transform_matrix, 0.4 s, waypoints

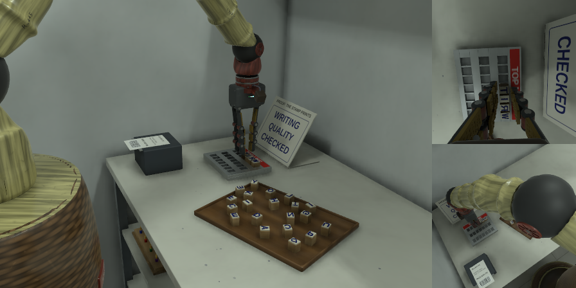R 561 477 59, 0 0 -100, 96 29 0, 24. Base. Camera 330 -682 531, 11 92 -37, 99 -13 0
matrix: -0.293 0.956 0.002 0.561 0.956 0.293 -0.002 0.477 -0.003 0.001 -1.000 0.059; gripper: 0.024
base: 0.000 0.000 0.000

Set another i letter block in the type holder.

matrix: 0.048 0.999 0.004 0.550 0.999 -0.048 -0.002 0.412 -0.002 0.004 -1.000 0.104
